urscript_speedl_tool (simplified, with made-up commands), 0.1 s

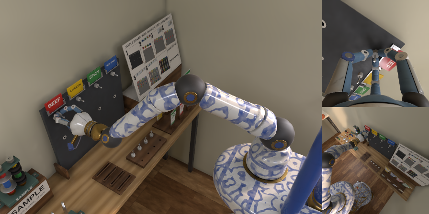R -384 768 842, -85 7 53, -6 -100 3, 13, tips 0 -15 145, 13 8 144, -11 7 144. Base. Camera 1088, 0 65 76, 100 0 0

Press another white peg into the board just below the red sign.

speedl(in_tool([0.000, 0.001, 0.009, 0.00, 0.00, 0.00]), a=5)
rq_move(255)
set_thumb([0.000, 0.000, 0.000])
set_index([0.000, 0.000, 0.000])
set_middle([0.000, 0.000, 0.000])
set_base([0.000, 0.000, 0.00])
